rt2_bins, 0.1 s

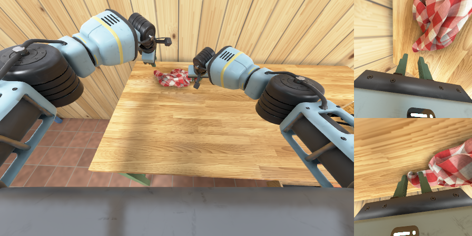R 782 -111 820, 54 -1 -84, 1 100 0, 30. L 792 120 919, 55 0 -84, -83 10 -54, 28. Base. Head 0 55. Camera 202 0 1251, 57 0 -82, 0 -100 0

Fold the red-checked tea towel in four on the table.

0 128 128 128 128 128 128 199 128 128 128 128 128 128 191 128 128 128 128 128
